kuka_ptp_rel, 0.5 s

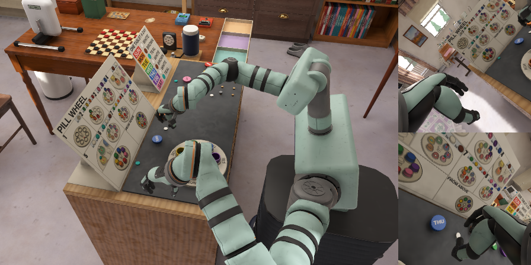R joints 104 41 -64 92 101 -130 139, 625 -71 70, 1 -1 -100, 90 -43 1, 16, tips 14 18 91, 14 57 92, 5 36 62. L joints 105 99 -52 116 124 -99 73, 510 300 209, 0 0 -100, -100 7 0, 45, tips 13 -11 105, 18 -69 106, 3 -68 105. Torso joints 113. Camera 325 713 881, 15 -68 -72, -98 -22 1

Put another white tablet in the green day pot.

R: PTP_REL {A1 -4.71, A2 1.21, A3 -0.11, A4 -1.67, A5 -4.78, A6 1.34, A7 0.59}
R: GRIP(7.2)
R: SET_thumb({thumb_x 0.5, thumb_y 3.3, thumb_z -1.0})
R: SET_index({index_x 0.6, index_y -3.4, index_z -0.9})
L: PTP_REL {A1 -0.04, A2 0.04, A3 0.00, A4 0.02, A5 -0.02, A6 0.07, A7 -0.05}
L: GRIP(45.6)
